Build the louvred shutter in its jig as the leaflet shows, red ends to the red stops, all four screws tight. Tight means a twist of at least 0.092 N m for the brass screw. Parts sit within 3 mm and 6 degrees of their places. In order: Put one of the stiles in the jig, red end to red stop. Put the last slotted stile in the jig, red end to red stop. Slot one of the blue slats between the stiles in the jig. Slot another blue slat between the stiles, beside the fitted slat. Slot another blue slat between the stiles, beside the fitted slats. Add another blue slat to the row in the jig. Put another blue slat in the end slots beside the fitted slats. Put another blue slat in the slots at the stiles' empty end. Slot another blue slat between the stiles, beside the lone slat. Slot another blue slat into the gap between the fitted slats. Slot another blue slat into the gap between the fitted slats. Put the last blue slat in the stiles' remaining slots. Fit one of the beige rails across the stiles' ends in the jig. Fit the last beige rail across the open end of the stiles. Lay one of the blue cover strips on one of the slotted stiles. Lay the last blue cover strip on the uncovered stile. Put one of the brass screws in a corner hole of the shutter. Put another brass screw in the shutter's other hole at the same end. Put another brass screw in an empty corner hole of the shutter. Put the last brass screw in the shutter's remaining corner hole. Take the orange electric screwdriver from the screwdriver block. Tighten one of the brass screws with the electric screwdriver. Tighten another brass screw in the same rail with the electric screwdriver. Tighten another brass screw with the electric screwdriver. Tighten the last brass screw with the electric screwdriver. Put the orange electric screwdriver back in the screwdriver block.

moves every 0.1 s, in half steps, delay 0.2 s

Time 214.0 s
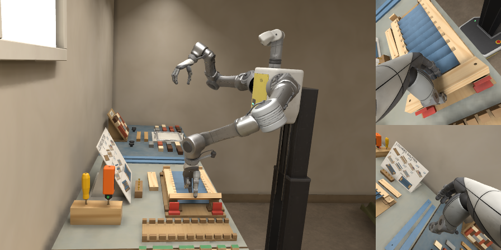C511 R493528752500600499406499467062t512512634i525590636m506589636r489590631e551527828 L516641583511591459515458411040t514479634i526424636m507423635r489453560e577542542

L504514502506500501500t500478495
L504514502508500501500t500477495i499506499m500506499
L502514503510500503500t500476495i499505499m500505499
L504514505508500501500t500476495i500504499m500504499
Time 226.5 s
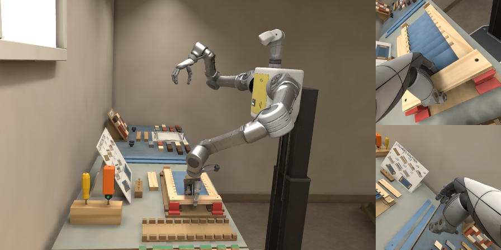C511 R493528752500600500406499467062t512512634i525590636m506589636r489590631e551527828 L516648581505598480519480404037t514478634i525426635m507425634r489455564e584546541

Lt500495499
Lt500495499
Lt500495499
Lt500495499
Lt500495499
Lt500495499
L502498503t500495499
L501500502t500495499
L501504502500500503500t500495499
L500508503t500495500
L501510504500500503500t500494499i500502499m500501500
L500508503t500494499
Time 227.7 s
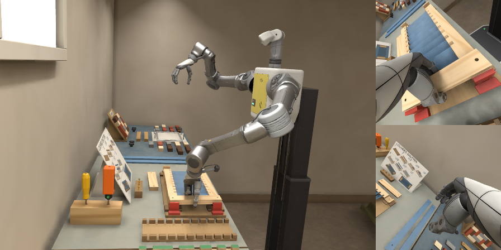C511 R493528752500600500406499467062t512512634i525590636m506589636r489590631e551527828 L516649581504598480519480404036t514478634i525426635m507425634r489455564e584547541

L500504503
Lt500494499
Lt500494499
Lt500494499
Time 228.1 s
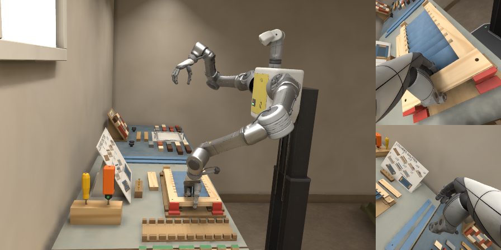C511 R493528752500600500406499467062t512512634i525590636m506589636r489590631e551527828 L516651581503598480519480404035t514478634i525428634m507426634r489455564e584547541

Lt500494499
Lt500494499
Lt500494499
Lt500494499
Lt500494499
Lt500494499
Lt500494499
Lt500494499
Lt500494499
Lt500494499
Lt500494499
Lt500494499
Lt500494499
Lt500494499
Lt500494499
Lt500494499
Lt500494499
Lt500494499
Lt500494499
Lt500494499
Lt500494499
Lt500494499
Lt500494499
Lt500494499
Lt500494499
Lt500494499
Lt500494499
Lt500494499
Lt500494499
Lt500494499
Lt500494499
Lt500494499
Lt500494499
Lt500494499
Lt500494499
Lt500494499
Lt500494499
Lt500494499
Lt500494499
Lt500494499
Lt500494499
Lt500494499
Lt500494499
Lt500494499
Lt500494499
Lt500494499
Lt500494499
Lt500494499
Lt500494499
Lt500494499
Lt500494499
Lt500494499
Lt500495500i501499501
L501496504t500499500i501494501m500495501r500500502
L501494504t499505500i500488501m500489501r501502504
Lt499507500i500487500m500488501r500501506
L501494502t499506500m500490501r500501505
L502494503m500490501
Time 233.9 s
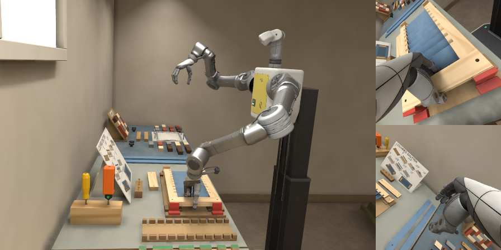C511 R493528752500600500406499467062t512512634i525590636m506589636r489590631e551527828 L515651581503598480520480404043t513480634i526421635m507422635r489456566e584547541

L501486502t500501500m500490501
L501476502501500502500m500490500r500500501
L503466500504500502500m500492500
L503460498511500501500m500499500
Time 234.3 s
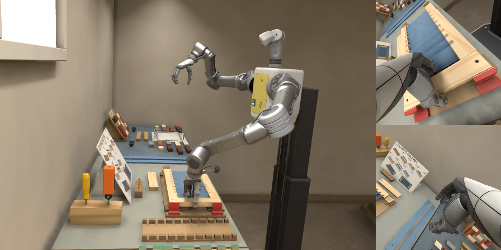C511 R493528752500600500406499467062t512512634i525590636m506589636r489590631e551527828 L515649581503598480520480404057t513486634i526413635m507412635r489457571e584546540

L504456495517500502500m500504500
L504456495522500503500m500505500
L502458496522500503500
L502468499517500502500
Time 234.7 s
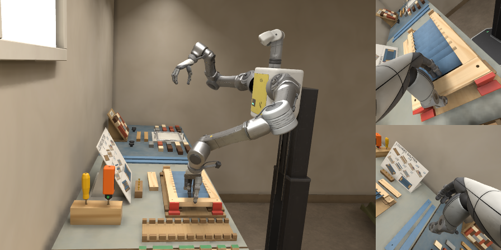C511 R493528752500600499406499467062t512512634i525590636m506589636r489590631e551527828 L516641581501599488520488403058t513486634i526413635m507410635r489457572e588541538

L501480502511500501500
hold
L501496502
hold
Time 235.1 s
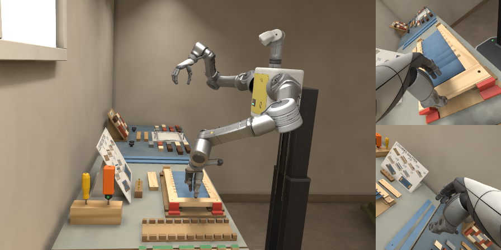C511 R493528752500600499406499467062t512512634i525590636m506589636r489590631e551527828 L515635581499600499520500402057t513486634i526413635m507413635r489457572e590540537

hold
R501502492 L501490502500498500500
R494504479 L500480500500494500500
R482508463500502500500 L496460498500488500500
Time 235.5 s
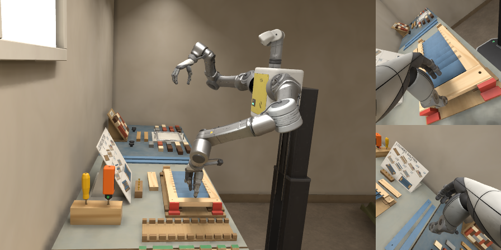C511 R493528752500600499406499467062t512512634i525590636m506589636r489590631e551527828 L515635581500600500520500402057t513486634i526413635m507413635r489457572e590540537

R471510446 L495444496500482500500e510458490
R463514425500504500500 L495422494500476500500
R456516407 L497406490500470500500
R457518399500504503500e419498428 L500396487500466500500
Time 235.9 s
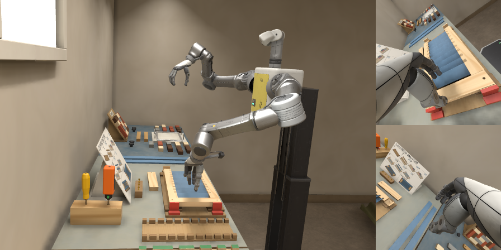C511 R487531741500600500405500468062t512512634i525590636m506589636r489590631e539528819 L514624581500600499532499405057t513486634i526413635m507413635r489457572e593532535

R459520398500504503500e425496422 L501390489500466500500
R460520399500504503500e427504412 L505390491503466500500
R458518396498504501500 L505390491501466502500
R456524397498506501500 L510394490500466500500
